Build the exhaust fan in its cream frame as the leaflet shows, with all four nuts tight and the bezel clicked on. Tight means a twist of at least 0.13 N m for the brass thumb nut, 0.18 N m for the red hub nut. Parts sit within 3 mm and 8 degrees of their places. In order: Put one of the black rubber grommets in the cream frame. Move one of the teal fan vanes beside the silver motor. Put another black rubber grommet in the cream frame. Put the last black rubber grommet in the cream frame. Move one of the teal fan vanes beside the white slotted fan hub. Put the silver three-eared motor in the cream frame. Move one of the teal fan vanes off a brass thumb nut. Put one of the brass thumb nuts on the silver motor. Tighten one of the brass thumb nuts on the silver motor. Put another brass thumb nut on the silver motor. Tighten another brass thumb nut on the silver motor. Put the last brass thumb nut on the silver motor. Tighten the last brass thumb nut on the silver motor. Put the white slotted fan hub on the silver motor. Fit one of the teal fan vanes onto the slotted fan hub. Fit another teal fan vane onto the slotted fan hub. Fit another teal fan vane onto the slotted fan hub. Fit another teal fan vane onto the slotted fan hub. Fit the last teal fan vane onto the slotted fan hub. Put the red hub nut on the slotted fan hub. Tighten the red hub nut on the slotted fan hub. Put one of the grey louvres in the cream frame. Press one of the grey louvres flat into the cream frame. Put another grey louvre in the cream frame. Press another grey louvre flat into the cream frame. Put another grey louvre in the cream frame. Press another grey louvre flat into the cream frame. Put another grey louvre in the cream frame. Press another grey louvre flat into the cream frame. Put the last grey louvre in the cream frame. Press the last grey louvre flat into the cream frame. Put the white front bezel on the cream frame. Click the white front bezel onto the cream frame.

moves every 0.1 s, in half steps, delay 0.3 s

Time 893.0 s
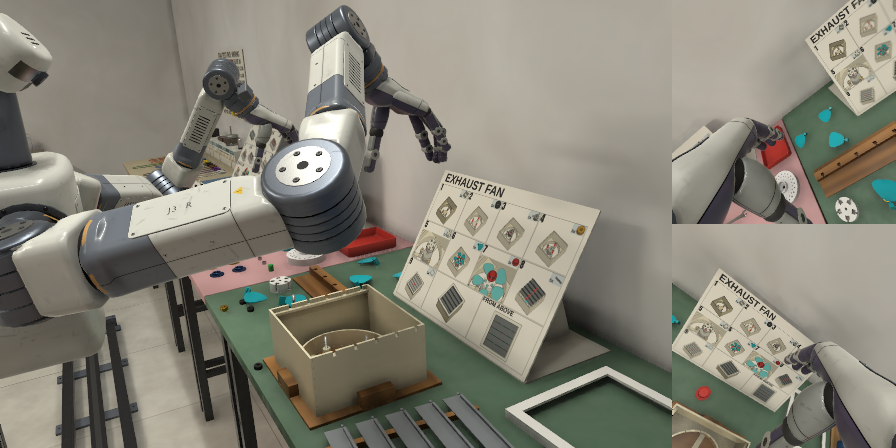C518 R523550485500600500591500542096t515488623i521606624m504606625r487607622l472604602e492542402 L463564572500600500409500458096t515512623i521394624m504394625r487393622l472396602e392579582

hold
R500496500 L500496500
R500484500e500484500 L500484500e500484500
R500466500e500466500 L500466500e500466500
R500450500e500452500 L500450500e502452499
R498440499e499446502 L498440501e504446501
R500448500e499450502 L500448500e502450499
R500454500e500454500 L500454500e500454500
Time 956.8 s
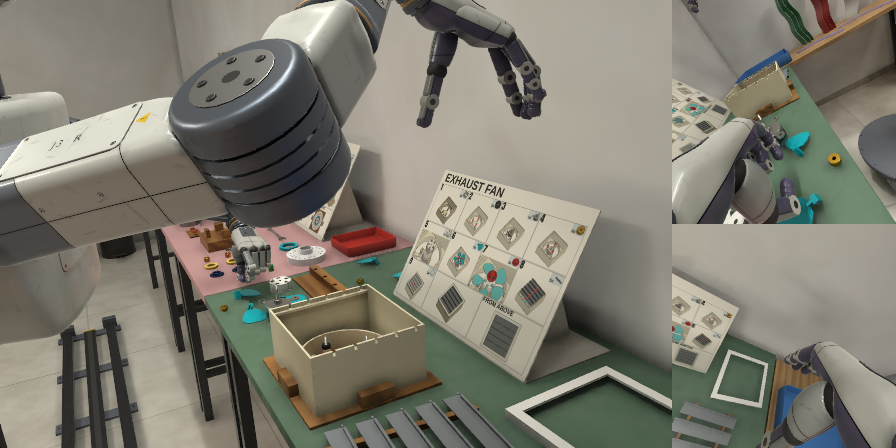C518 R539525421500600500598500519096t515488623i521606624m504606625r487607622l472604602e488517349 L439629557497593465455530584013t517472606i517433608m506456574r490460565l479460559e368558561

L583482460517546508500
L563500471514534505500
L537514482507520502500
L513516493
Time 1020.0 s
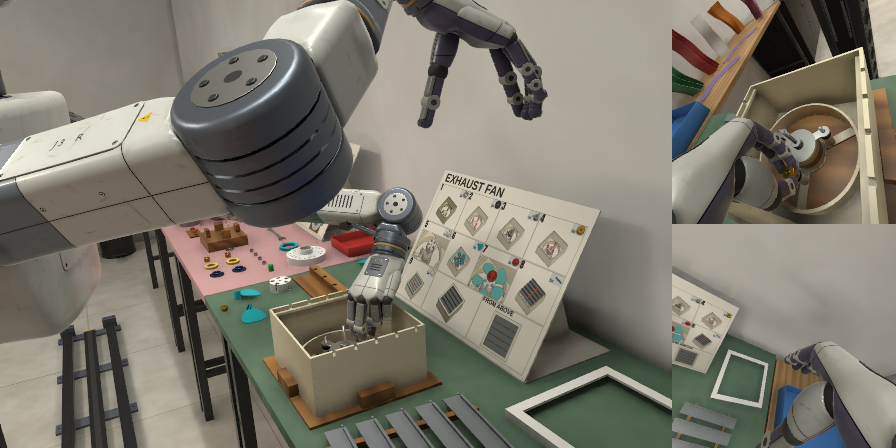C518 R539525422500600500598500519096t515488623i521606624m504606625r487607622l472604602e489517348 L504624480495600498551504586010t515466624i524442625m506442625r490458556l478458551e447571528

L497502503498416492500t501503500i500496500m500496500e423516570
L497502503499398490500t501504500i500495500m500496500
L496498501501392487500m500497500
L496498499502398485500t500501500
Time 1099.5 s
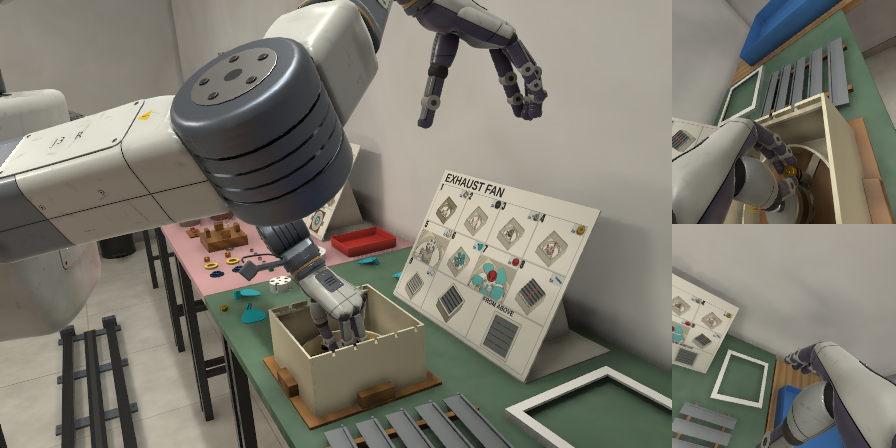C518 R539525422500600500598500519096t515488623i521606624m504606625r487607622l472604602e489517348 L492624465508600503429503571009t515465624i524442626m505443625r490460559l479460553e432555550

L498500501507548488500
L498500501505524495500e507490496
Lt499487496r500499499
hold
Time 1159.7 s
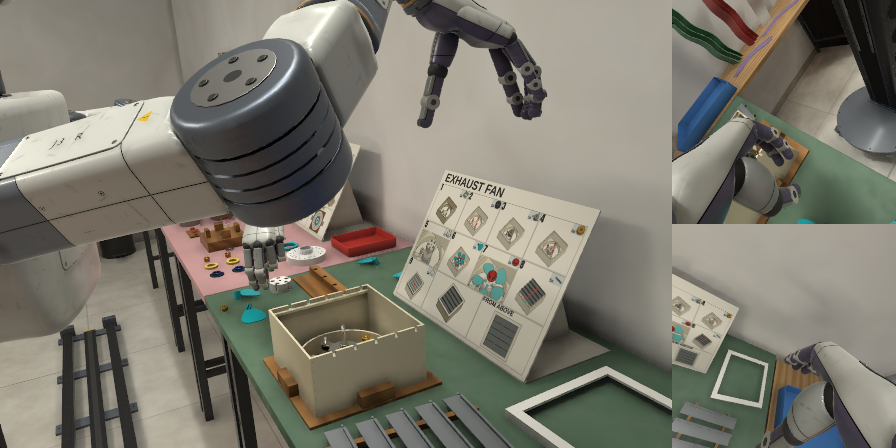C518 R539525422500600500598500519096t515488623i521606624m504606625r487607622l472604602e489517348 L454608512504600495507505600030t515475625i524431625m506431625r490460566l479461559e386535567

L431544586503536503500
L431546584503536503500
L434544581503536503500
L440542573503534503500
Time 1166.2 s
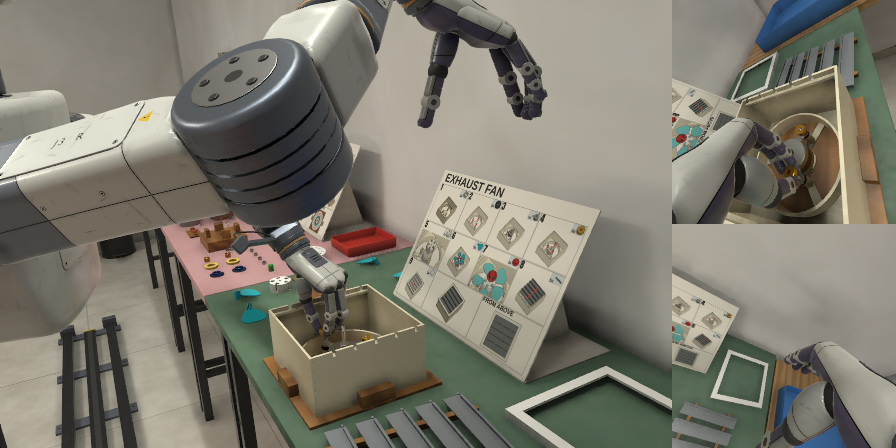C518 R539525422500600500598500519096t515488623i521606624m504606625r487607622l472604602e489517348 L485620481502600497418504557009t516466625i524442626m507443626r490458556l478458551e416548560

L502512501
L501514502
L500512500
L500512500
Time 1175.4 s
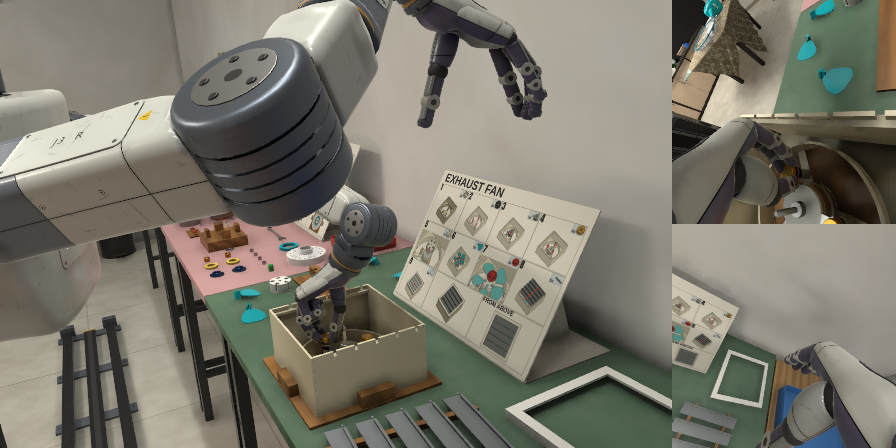C518 R539525422500600500598500519096t515488623i521606624m504606625r487607622l472604602e489517348 L485624482501599486592493462008t516465625i524443625m506442625r490457556l478458551e455549530

L498500499502478501500t500501500i500499500m500499500
L499500496508444508500t500502500i500498500m500498500
L499500496512412515500t500504500i500495500m500496500e490516509
L501500498508392514500t500506499i500493500m500493500r500502502l500501502
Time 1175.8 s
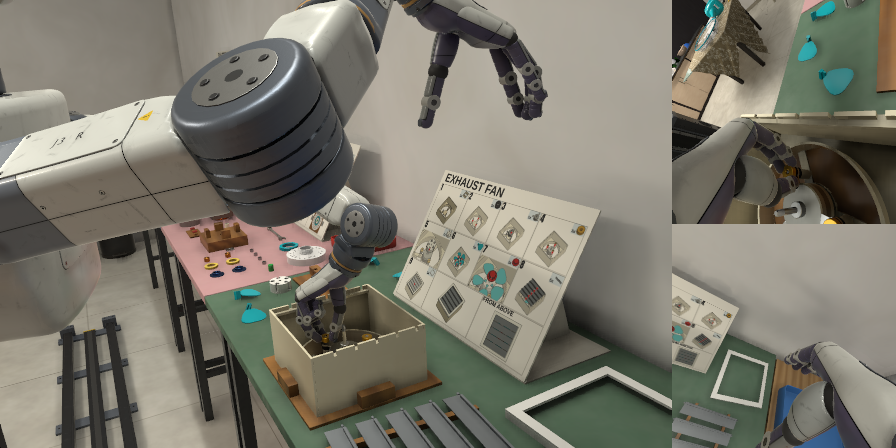C518 R539525422500600500598500519096t515488623i521606624m504606625r487607622l472604602e489517348 L485624482502599487593494464009t515466625i524442626m506441625r490457556l478458551e455549530

L501500502503388510500i499494500m500495500r500501504l500501503
L499500502499386504500t500502499i499497500m500498500r500502507l501502506e438510566
L497500503499388502500l501501503
L497500503498386499500r500500504e416498575
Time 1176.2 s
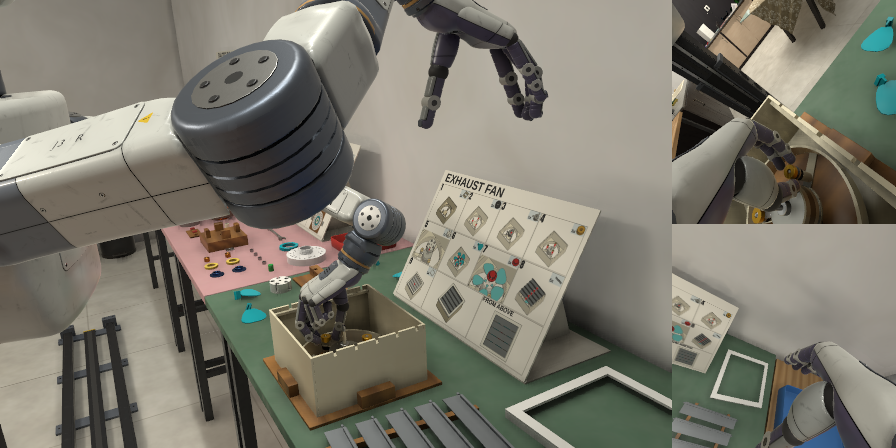C518 R539525421500600500598500519096t515488623i521606624m504606625r487607622l472604602e489517348 L485624481499600493598502522021t515471625i525436626m506436625r490458557l478459552e453552532

L496500501496386493500t500499500r500500502l500500502
L496500501498390484500r500500502
L494500500501396479500e408478561
L495498497501406481500r500500502l500500502
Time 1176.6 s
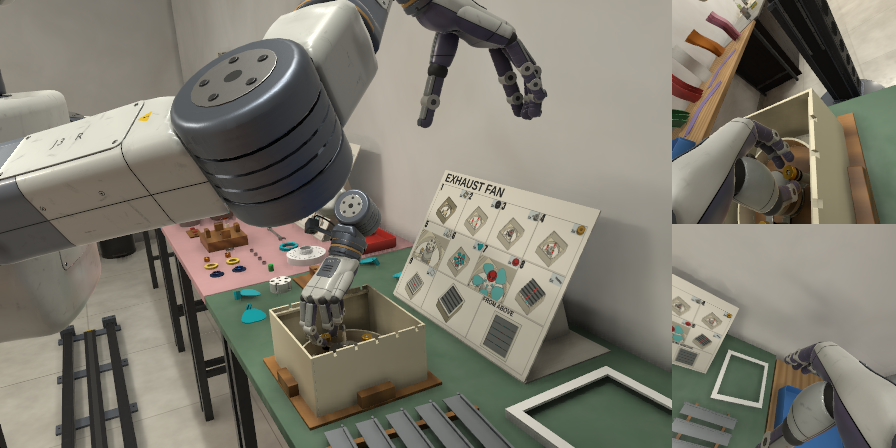C518 R539525422500600500598500519096t515488623i521606624m504606625r487607622l472604602e489517348 L485624481503600494555503583023t515472624i524434626m506435625r490459563l479460556e440553545

L497496495496418486500r500501501
L498496494496428491500r500501501e456500520
L497500497496432491500e455524512
L495500495495436487500l501501501e446548508
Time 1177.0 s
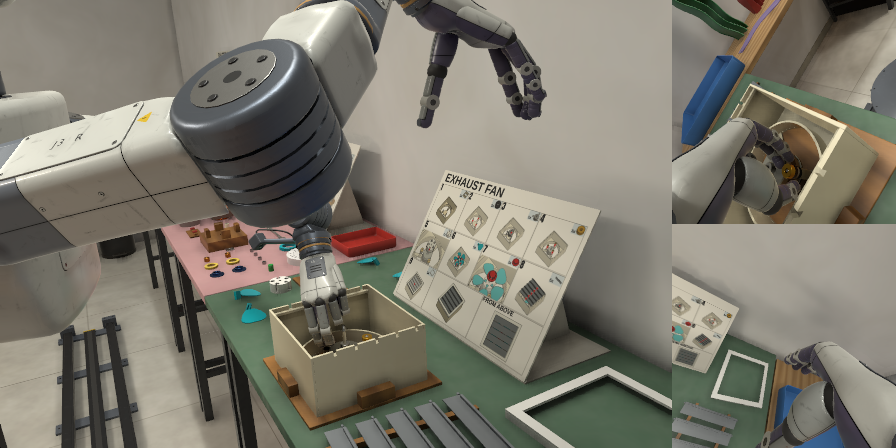C518 R539525422500600500598500519096t515488623i521606624m504606625r487607622l472604602e489517348 L485624482516599502491500600022t515471624i524434626m506435625r490459565l478460558e423550557

L495502497495440483500e442570499
L495502497497438480500
L498502499499428482500
L501500496500414484500
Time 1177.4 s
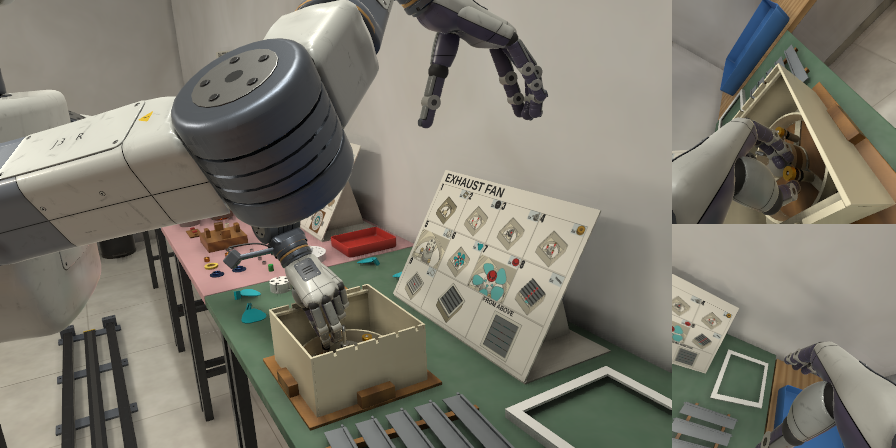C518 R539525421500600500598500519096t515488623i521606624m504606625r487607622l472604602e489517348 L485624481521597507449505586022t515471624i524434626m506435625r490460566l479461560e414553559

L506498498498426486500
L509498504500456492500m499498500
L511498510501484498500
hold
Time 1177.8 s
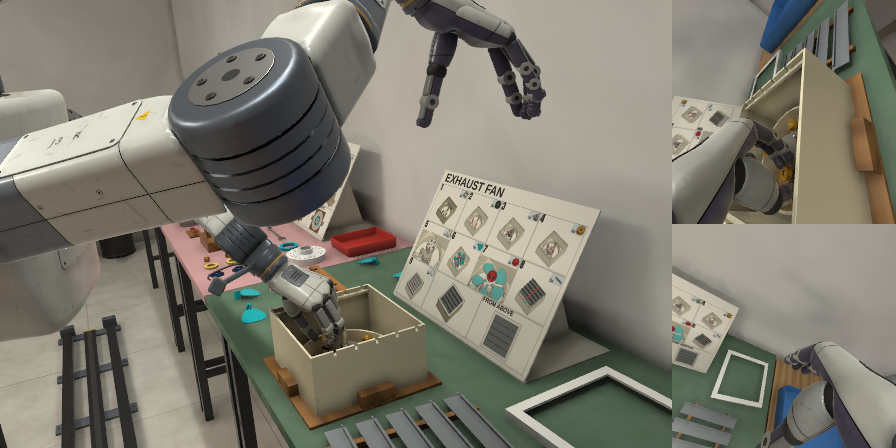C518 R539525421500600500598500519096t515488623i521606624m504606625r487607622l472604602e489517348 L483624480526595518415513552021t515471624i524434626m507436625r490460566l479461560e407569556

hold
Lt500496500i500506500m498499500
Lm498500500
Lt500496500i500506500
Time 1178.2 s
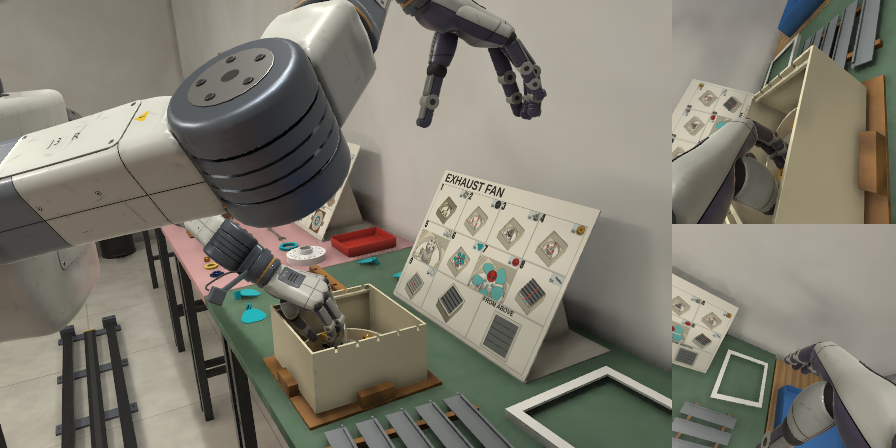C518 R539525421500600500598500519096t515488623i521606624m504606625r487607622l472604602e489517348 L484623480527594520411516543022t515471624i524434626m508436625r490460566l479461560e407575552

Lt500496500i500506500
Lt500496500i500506500
Lt499496500i500506499
Lt499496500i500506499
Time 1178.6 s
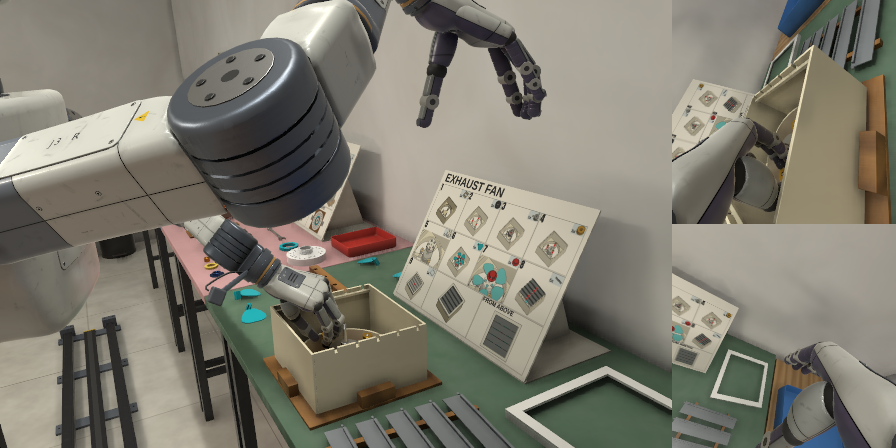C518 R539525421500600500598500519096t515488623i521606624m504606625r487607622l472604602e489517348 L484623480527594520411516543014t516467624i524441626m508436625r490460566l479461560e407575552

Lt500496500i500504500
Lt500499500i500501500m499501500
Lt500495498i499501499m498504499r500500499l500500499
Lt501489496i499503498m498506498r500500497l500500497
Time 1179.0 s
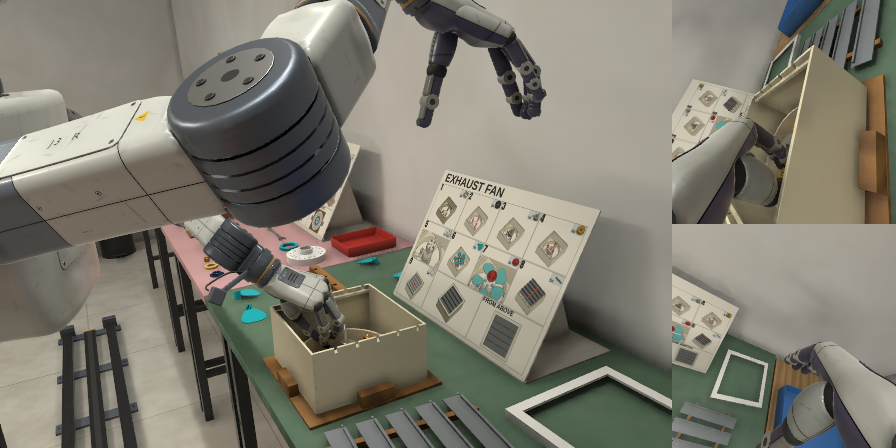C518 R539525421500600500598500519096t515488623i521606624m504606625r487607622l472604602e489517348 L484623480527594520411516543006t515463624i524448625m508436625r490460566l479461560e407575552

Lt499484494i498505498m499506498l501500497
Li499505498m500505498r500500497
Lm500505498r500500497l501499497
L508502506502504499500t497488495i499504498r500500497
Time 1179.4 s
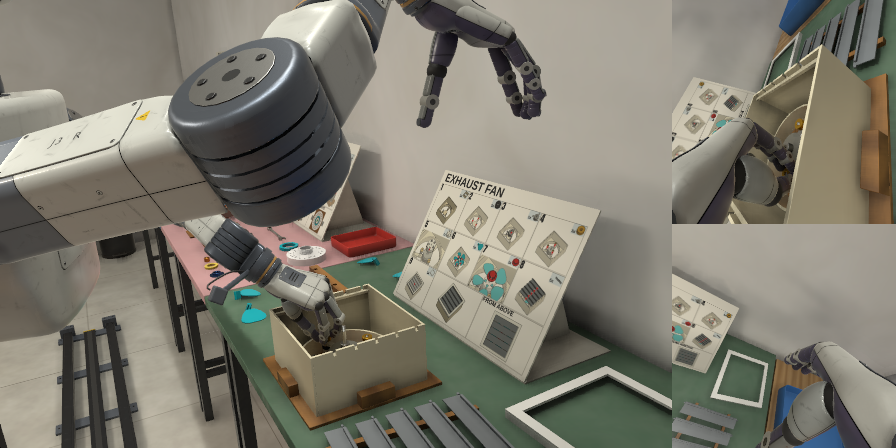C518 R539525421500600500598500519096t515488623i521606624m504606625r487607622l472604602e489517348 L484623480527594520411516542003t517462624i523450624m506439625r490460564l479461558e407575552

L506502507502524501500t496489496i499502499r500500497l500500498
L506504509503544505500t496490497i499500500m500503499r500499497l500500498
L506504509503558512500
L509502510502562516500t495491497m500501500l500499499
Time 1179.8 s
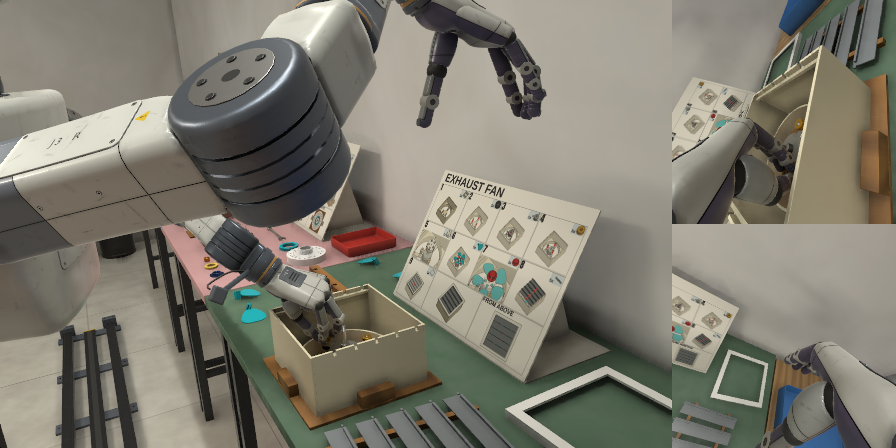C518 R539525421500600500598500519096t515488623i521606624m504606625r487607622l472604602e489517348 L484623480527594520411516543001t518461624i523452624m506440624r491460561l479460555e407575552

L511502510501562518500t494491496r499498499
L511502510501564518500
L512502507504568514500t494489496i500501500m500502500l500499500
L512502507507570511500
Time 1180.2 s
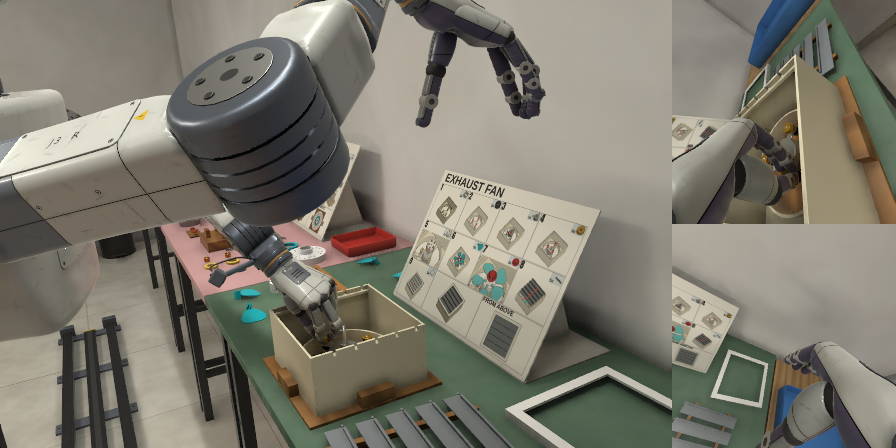C518 R538525421500600500598500519096t515488623i521606624m504606625r487607622l472604602e489517348 L484624480525596511432509573002t518462624i522451624m506440624r491459558l479460553e407565558

L514502505506572509500t493487495m500504499
L514502505503578512500
L516502504498586515500t493485494i500502499m500506498r500499499l500500499e558522468
L515500502496594516500
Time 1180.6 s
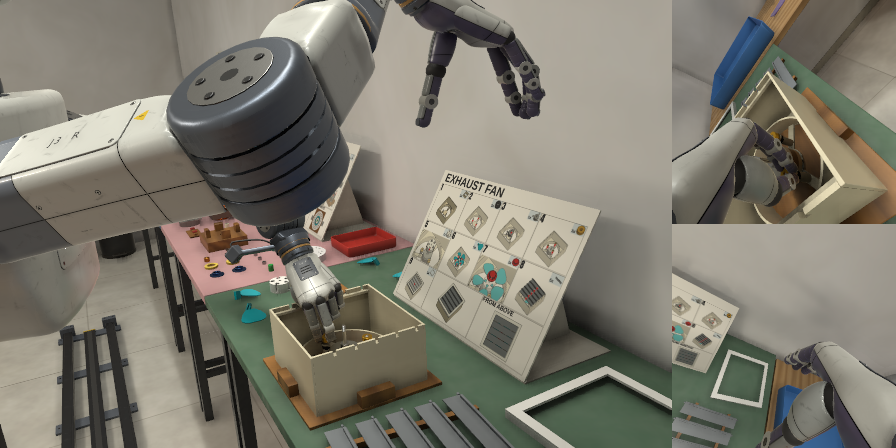C518 R538525421500600500598500519096t515488623i521606624m504606625r487607622l472604602e489517348 L483624481519598505470501596003t518462624i523451624m506439625r490458558l478459553e414554559

L516500498496604516500
L515500496500618515500
L513500493503626510500e610502416
L510500489501626504500e602492414
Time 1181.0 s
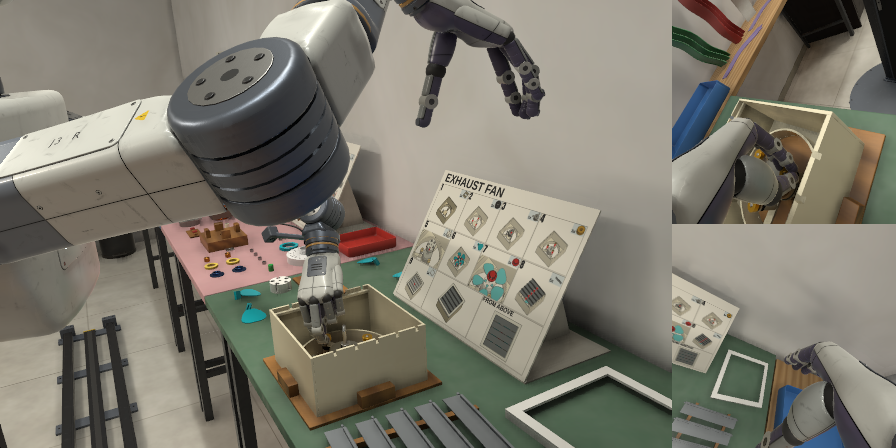C518 R538525422500600500598500519096t515488623i521606624m504606625r487607622l472604602e489517348 L484624482510599496527501596002t518461624i523452624m506438625r490457557l478459552e424556554

L507500488499628498500e585486420
L505500486498626492500e567488431
L501500487493626487500e546482453
L499500490488618485500e528480474
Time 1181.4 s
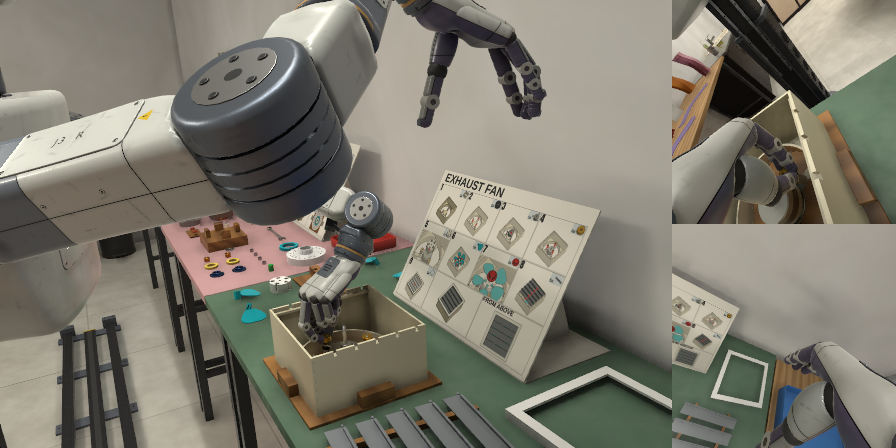C518 R539525422500600500598500519096t515488623i521606624m504606625r487607622l472604602e489517349 L485624483500600494589503546002t518461624i523452624m506438625r490457557l478459552e444557540

L497500490489582490500
hold
hold
Lt492487495i500501500m500508497r500500499l500499499
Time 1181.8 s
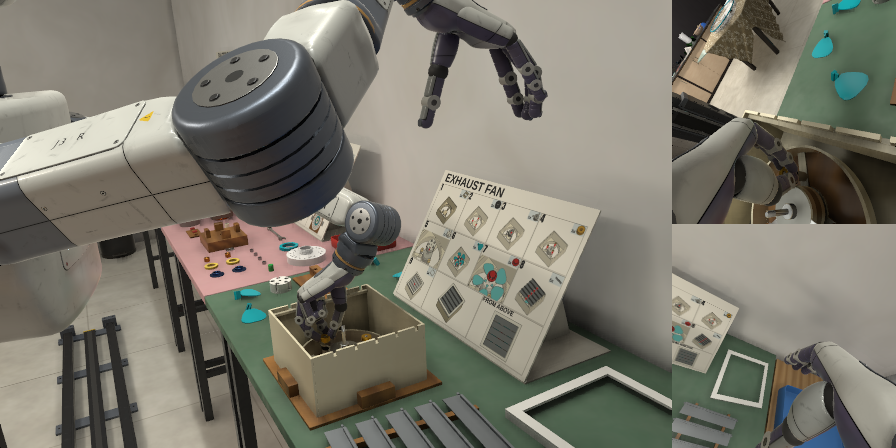C518 R539525422500600500598500519096t515488623i521606624m504606625r487607622l472604602e489517348 L486624483502599488595494469002t518461624i523452624m506438625r490457557l478459552e453554531

hold
L495500489499498502500t496493498i499500500m500504499
L495500489501490502500t500499500i500500499m499500500r500500501l500501501
L495500489503464505500t500502500i500498500m499498500r500500501
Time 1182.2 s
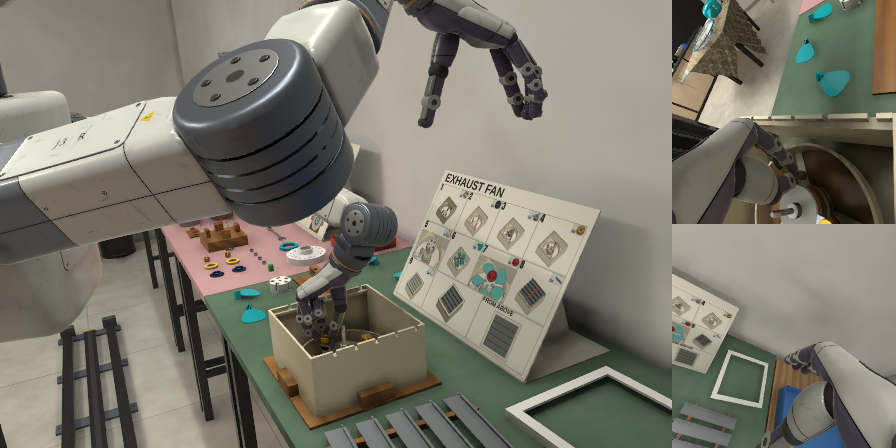C518 R539525422500600500598500519096t515488623i521606624m504606625r487607622l472604602e489517348 L486624483502599487592493462002t518461624i523451624m507438625r490457557l478458551e453553531

L495500489507428513500t499504500i500496500m500496500
L497500490506400517500t498508500i500489501m500493500r500500502l501500501e481518515
L497500490504388514500t497509500i501485501r500502504l500500503e467514533
L498498492500386508500i500483501m500499500r500500504l501502505e450512552
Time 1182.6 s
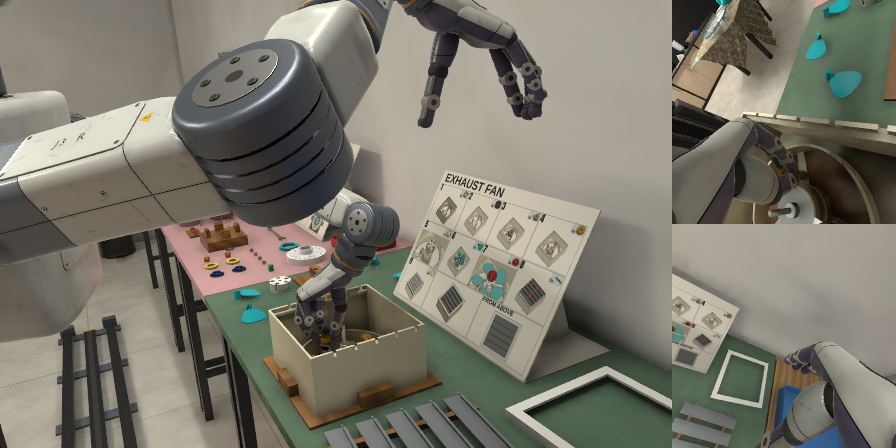C518 R539525422500600500598500519096t515488623i521606624m504606625r487607622l472604602e489517349 L486624482502600490597496477005t519463624i523451624m506435625r490457557l478459552e453554531

L499498496497386503500t498502500i499487500m500505500r500502506l500501503e434510565
L498498501496386499500i500496500m500505500
L499498502495386495500i500503501l501500502
L496498501495386489500r500500502l501500502e400490576
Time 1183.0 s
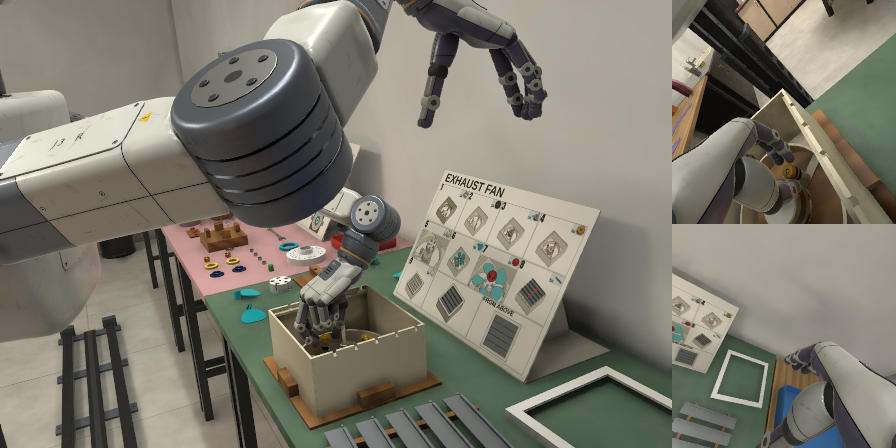C518 R539525421500600500598500519096t515488623i521606624m504606625r487607622l472604602e489517348 L485624481500600494588503548025t516472624i524434625m506431625r490458561l478460556e448557536

L496498501497388482500
L495498497499396480500l500500502
L495498497498408484500
L497498495496418491500e446500522
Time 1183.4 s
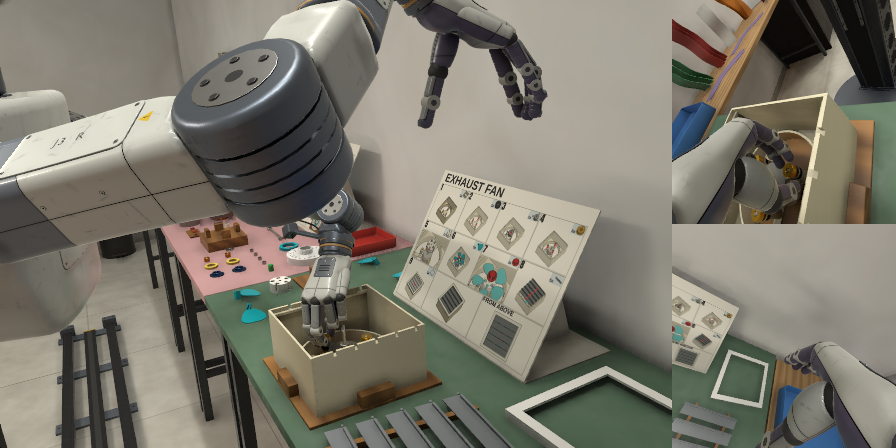C518 R539525422500600500598500519096t515488623i521606624m504606625r487607622l472604602e489517348 L485624481509600496530501595022t515471624i523434626m506435625r490460565l479460558e431558550

L497500497494424491500
L497500495494430485500e448538505
L497500497495434481500e444558498
L497500497497432480500
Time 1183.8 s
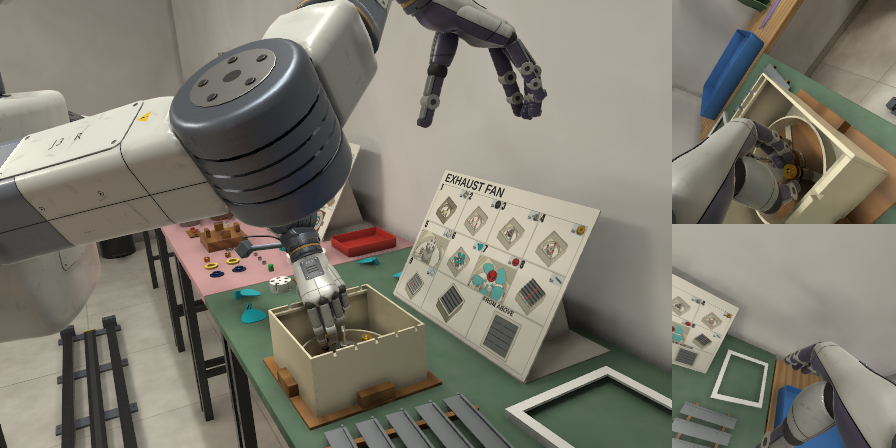C518 R539525421500600500598500519096t515488623i521606624m504606625r487607622l472604602e489517348 L485624481518598504469501595022t515471624i523435626m506435625r490460566l478460560e417555558

L499500498499422482500
L503500497499412482500
L506498498498432486500
L509498504500464494500
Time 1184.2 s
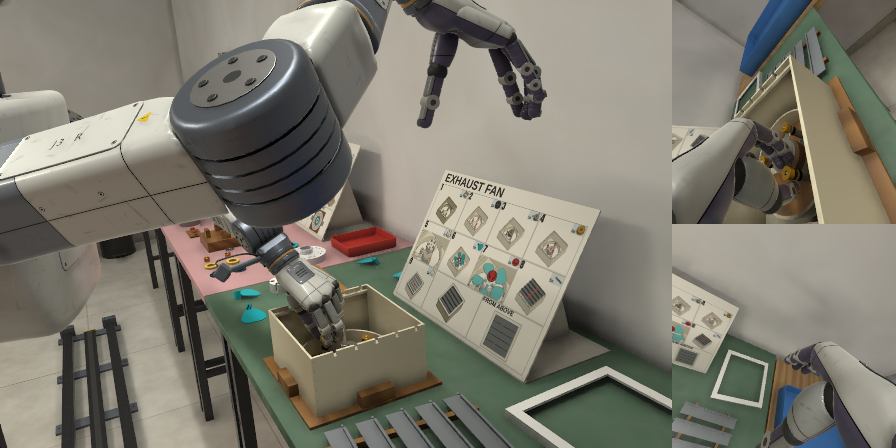C518 R539525422500600500598500519096t515488623i521606624m504606625r487607622l472604602e489517348 L484624481525596512431509572022t515471624i523435626m507436625r490460566l478460560e407564558

Lm499497500
L510504508501496502500m499495501
Lm499494502
Lm499495501
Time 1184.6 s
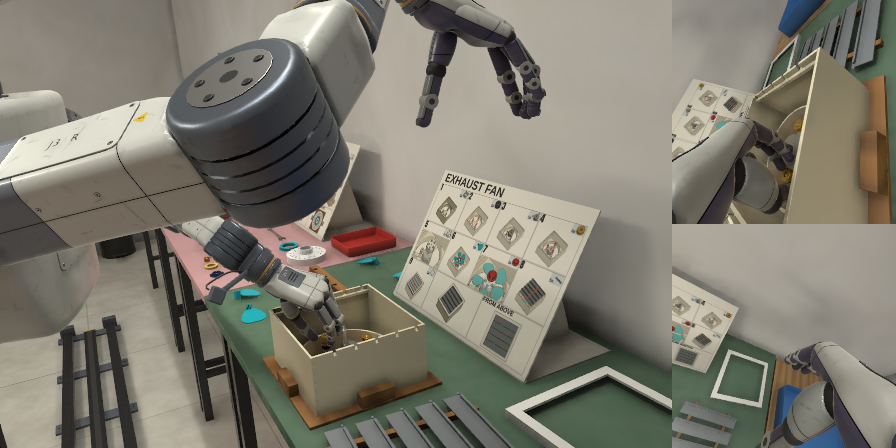C518 R538525421500600500598500519096t515488623i521606624m504606625r487607622l472604602e489517348 L484623480527594520411517542020t515471624i523435626m507439624r490460566l478460560e404578551

Lt500495500i500507500m500504501
Lm501505500
L500502500t500495500i500507500
Lt500500499i500507499m501506499
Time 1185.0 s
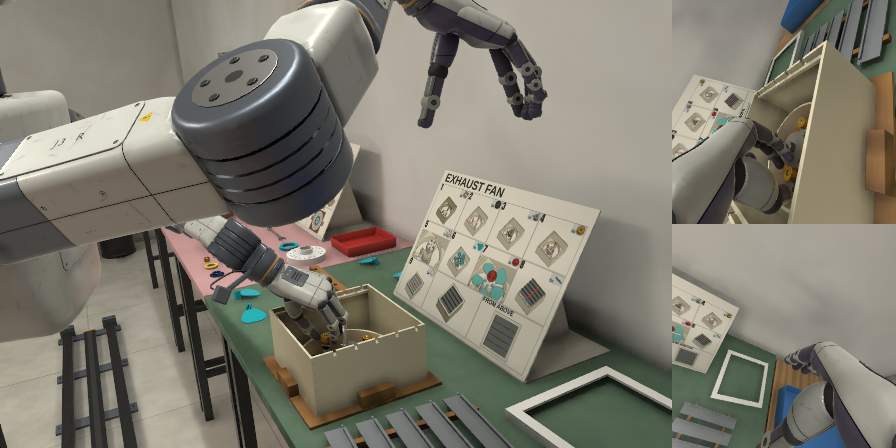C518 R539525422500600500598500519096t515488623i521606624m504606625r487607622l472604602e489517348 L485624481526594520410516541022t515471624i523435626m505435625r490460566l478460560e405578551

Li500507500m500506500
Lt500498499i500503499m500501499
Lt501490498i499504498m500502498r500500499l500500499
Lt501484496i498505497m500504497r500500497l500500497
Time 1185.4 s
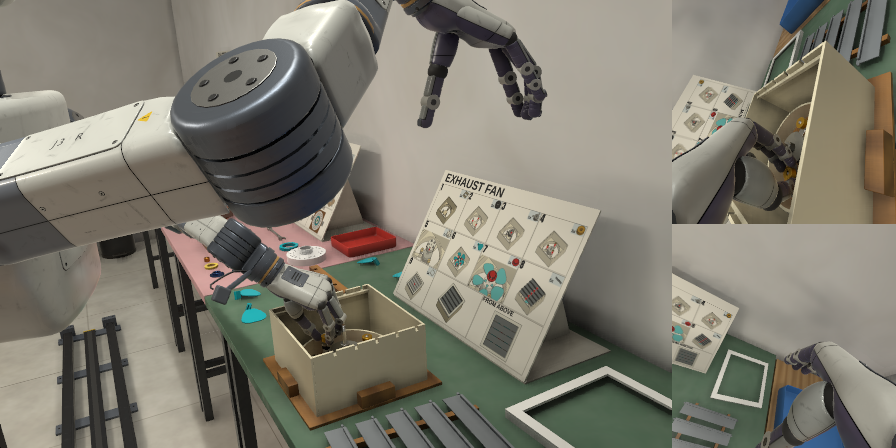C518 R539525422500600500598500519096t515488623i521606624m504606625r487607622l472604602e489517348 L485624481526594520410516541012t515469624i524443626m507441626r490460566l478460560e405578551

Lt501483495i498507497m500505497l501500497
Li498508497m499507497r500500497
L501500502500508500500i498509496r500500497l501499498
L501500502502528501500l501500498
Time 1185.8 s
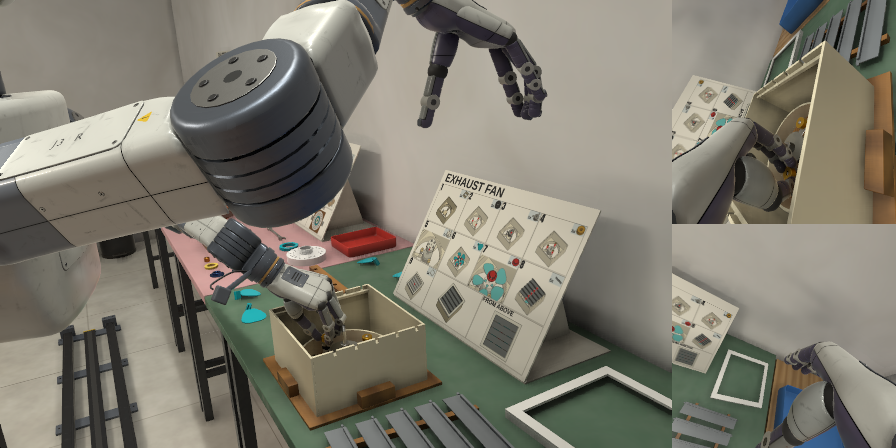C518 R539525422500600500598500519096t515488623i521606624m504606625r487607622l472604602e489517348 L485624481526594521410516541010t515466624i524443626m507441625r490460564l478460558e405578551

L501502504502548506500r500500497l500500498
L501502504501560512500t501485495i499508497r500500497l500500498
L503500505500566516500
L505500505501566520500r500499497l500499498
